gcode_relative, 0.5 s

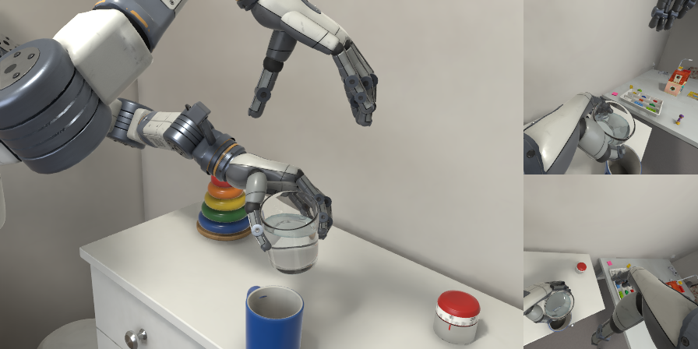R 525 -81 1180, 0 0 -100, 100 0 0, 96, tips 15 -12 123, 21 106 124, 4 106 125, -13 107 122, -28 104 102. L 522 -14 982, 27 -70 -66, -96 -17 -21, 63, tips 15 -7 124, 20 -84 125, 4 -86 125, -12 -87 122, -28 -83 109. Camera 459 -736 1383, 2 92 -40, 100 -1 3

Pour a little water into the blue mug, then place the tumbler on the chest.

T1 G91 G1 X0.0 Y-0.1 Z0.0
T2 G91 G1 X-1.6 Y-2.4 Z-0.3 A0.2 B0.0 C-0.2 S47.7
